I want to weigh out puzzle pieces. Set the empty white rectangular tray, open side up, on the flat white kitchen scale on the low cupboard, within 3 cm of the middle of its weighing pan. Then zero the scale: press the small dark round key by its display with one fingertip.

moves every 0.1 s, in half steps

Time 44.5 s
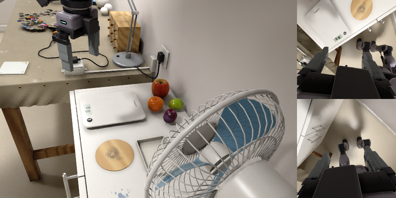C538 R434587280500600500456500410094e391546224 L464577380500600500456500410094e409537425

hold
hold
L504502504498500500500
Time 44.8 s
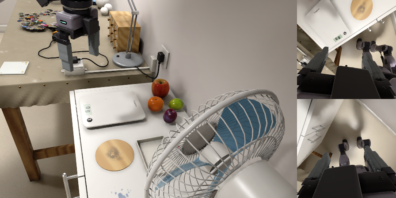C538 R434587280500600500456500410094e391546224 L464577380500600500456500410094e409537425

L509508511496500500500
L513514517492500501500
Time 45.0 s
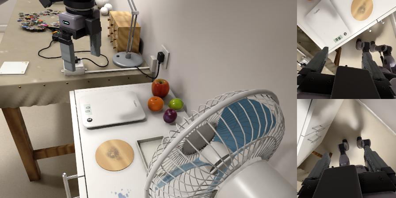C538 R434587280500600500456500410094e391546224 L465578382500600498456498410094e409538425

L517518521490498499500e499530510
L522526525490500499500e501536510
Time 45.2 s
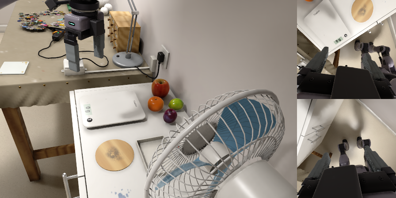C538 R434587280500600500456500410094e391546224 L467580384500600494457494410094e409542427

L526534524488502501500e505546510
L529542522486502501500e508554507
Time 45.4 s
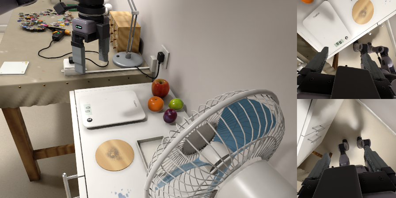C538 R434587280500600500456500410094e391546224 L470584387500599488456489411094e410547428

L531550518484506501500e514560503
L535558508486510501500e522562497
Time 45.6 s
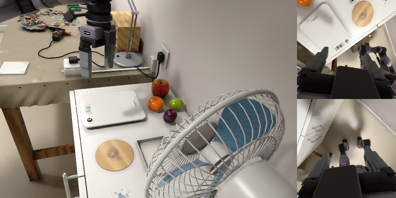C538 R434587280500600500456500410094e391546224 L474590389499598482454483413094e411554428

L538564496488514501500e531564486
L541566481490518501500e539564480
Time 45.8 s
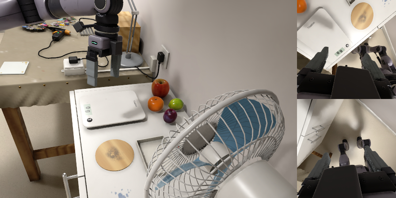C538 R434587280500600500456500410094e391546224 L478597388497597478449479417094e414561427

L544562469492520501500e546556469
L545556455494524500500e553546459
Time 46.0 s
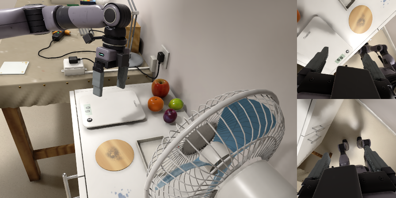C538 R434587280500600500456500410094e391546224 L483604383494597475442476422094e419568423

L545550445498530498500e555536452
L544542439502532496500e555522448
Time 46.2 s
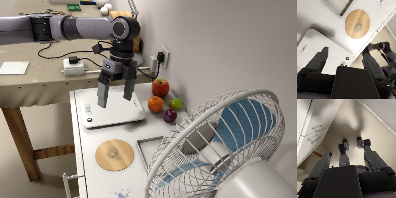C538 R434587280500600500456500410094e391546224 L487608379492596475435476428094e426572418

L544530435506532496500e554514442
L544518433508532494500e554504438
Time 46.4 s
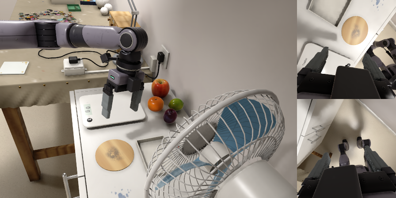C538 R434587280500600500456500410094e391546224 L492612371491597478426478436094e432574411

L542506437509532491500e548494441
L541496443513530489500e543486443
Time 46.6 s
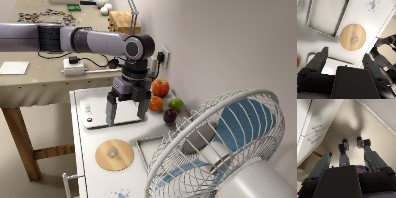C538 R434587280500600500456500410094e391546224 L498613363491598484416484448094e437573404

L537488450515528489500e537482446
L531484458513524489500e533476452
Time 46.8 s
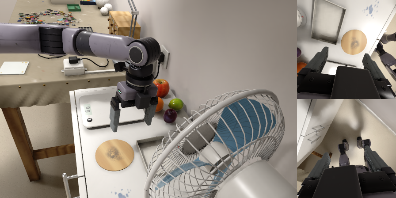C538 R434587280500600500456500410094e391546224 L501611357494599490411490456094e442571398

L528482466513520491500e522476461
L524480474511518491500e518476467
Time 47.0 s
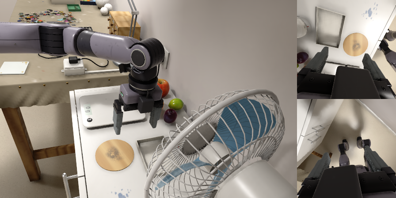C538 R434587280500600500456500410094e391546224 L504609354497600496407495463094e444568393

L519482479510514493500
L511488487506508494500
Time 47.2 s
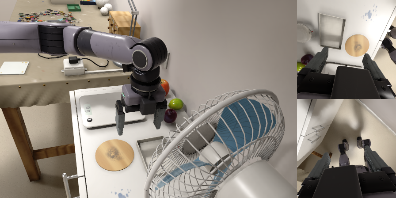C538 R434587280500600500456500410094e391546224 L506607352499600499406499467094e446566390

L506494494
L502498500502500500500
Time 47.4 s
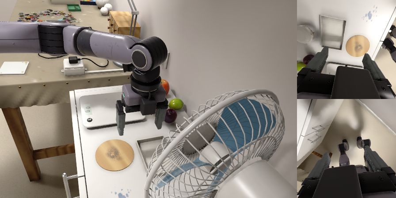C538 R434587280500600500456500410094e391546224 L507607351500600500405500467094e446566389

L500500500
L500500500500500500500
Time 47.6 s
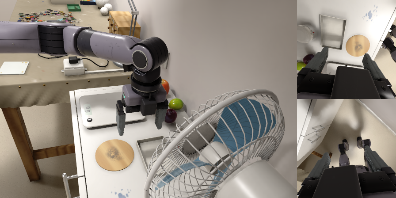C538 R434587280500600500456500410094e391546224 L507607351500600500406500467094e447566389

L500500500
L500504500500500500489
